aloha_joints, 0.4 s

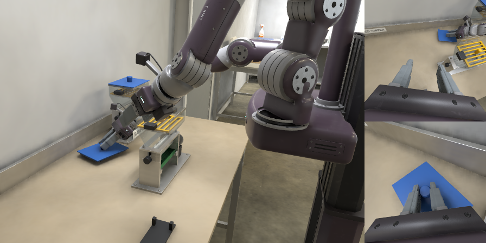R joints -2 91 16 30 -91 -30 -117, 701 -59 45, 57 51 -64, 67 -74 0, 25. L joints 40 -16 58 112 -90 -42 -145, 397 276 312, 68 -30 -67, -41 -91 -1, 56. Torso joints 840. Base. Camera 71 936 570, 28 -90 -34, -95 -32 6
[0.701, -0.279, 1.015, 1.950, -1.573, -0.730, -2.523, 0.60, -0.029, 1.585, 0.271, 0.532, -1.593, -0.520, -2.044, 0.26, 0.840, 0.000, 0.000, 0.000]

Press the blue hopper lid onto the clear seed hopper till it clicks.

[0.702, -0.280, 1.015, 1.951, -1.573, -0.731, -2.524, 0.60, -0.053, 1.152, 0.513, 0.773, -1.523, -0.528, -2.136, 0.00, 0.840, 0.000, 0.000, 0.000]
